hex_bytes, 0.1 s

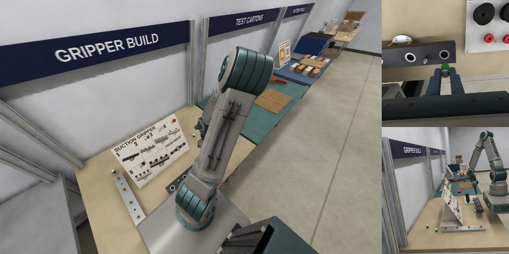R 102 662 414, 11 98 -13, 74 0 67, 16. Base. Camera 826, 0 73 68, 100 0 0

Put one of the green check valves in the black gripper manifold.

81E7EF83C800800800FFF800800800
